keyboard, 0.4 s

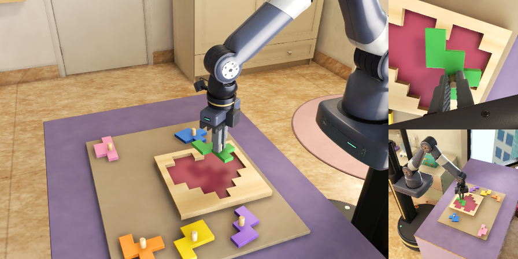R 64 535 763, 0 100 1, 59 -1 81, 11. Base. Camera 621, 0 54 84, 100 0 0

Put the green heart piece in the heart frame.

> d23 f18 s12 e9 x11
